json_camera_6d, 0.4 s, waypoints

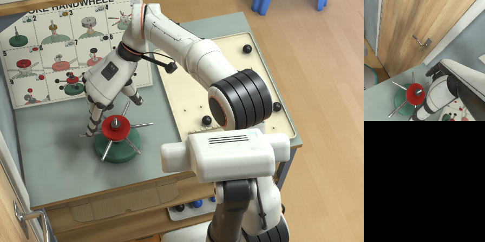R -181 -13 1538, -3 55 84, -77 52 -37, 97, tips 21 -15 175, 22 145 177, 9 61 105, -14 57 94, -31 56 84. Base. Camera 2333, 3 -54 -84
{"arm": {"position": [-0.181, -0.013, 1.538], "rotation": [0.638, 0.655, -0.405, -0.769, 0.522, -0.368], "gripper": 0.097, "thumb": [0.021, -0.015, 0.175], "index": [0.022, 0.145, 0.177], "middle": [0.009, 0.061, 0.105], "ring": [-0.014, 0.057, 0.094], "little": [-0.031, 0.056, 0.084]}, "base": [0.000, 0.000, 0.000]}

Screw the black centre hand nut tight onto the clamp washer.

{"arm": {"position": [-0.119, -0.056, 1.509], "rotation": [0.401, 0.821, -0.407, -0.915, 0.332, -0.231], "gripper": 0.075, "thumb": [0.021, 0.000, 0.177], "index": [0.022, 0.131, 0.178], "middle": [0.009, 0.061, 0.105], "ring": [-0.014, 0.057, 0.094], "little": [-0.030, 0.056, 0.084]}, "base": [0.001, 0.000, 0.000]}
